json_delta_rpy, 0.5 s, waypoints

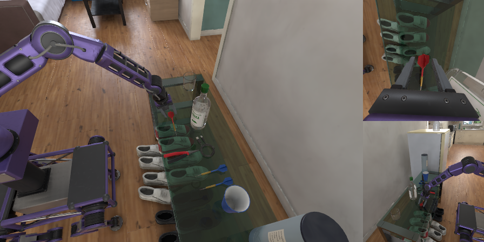R 677 153 27, 30 8 -95, 96 -4 29, 46. Camera 554 -433 753, 19 57 -80, 97 -25 4

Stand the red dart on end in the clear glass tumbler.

{"arm": {"position": {"x": 0.0, "y": -0.1, "z": -0.1}, "grip": 0.15}}
